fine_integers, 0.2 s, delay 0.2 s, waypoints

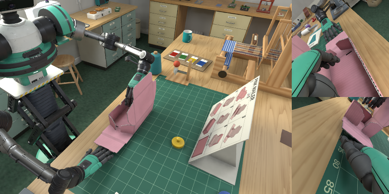R 553 -161 854, -3 22 -97, -10 97 22, 27, tips 56 104 74, 26 141 101, 5 150 106, -18 145 98, -40 123 85. L 505 201 976, 1 -14 -99, -12 98 -14, 96, tips 15 13 123, 21 -106 124, 4 -107 125, -12 -106 121, -28 -102 104. Base. Camera 949 -414 1615, -39 66 -64, 85 53 3
55335,-16119,85379,1620,-31023,-3517,2679,5563,10354,7449,2634,14065,10057,466,15001,10635,-1762,14517,9766,-3992,12273,8475,50492,20114,97558,-1855,31229,-2264,9600,1512,1324,12266,2067,-10581,12415,358,-10691,12479,-1219,-10599,12074,-2750,-10159,10374,0,0,0

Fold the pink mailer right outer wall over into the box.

55342,-16207,85402,1624,-31031,-3530,2703,5651,10394,7459,2685,14272,9769,466,15319,10215,-1757,14539,9748,-3988,12276,8470,51355,13593,97314,-1878,31222,-2434,9600,1520,1442,12248,2063,-10790,12369,364,-10835,12440,-1215,-10833,12007,-2764,-10604,10110,-23,-19,-7
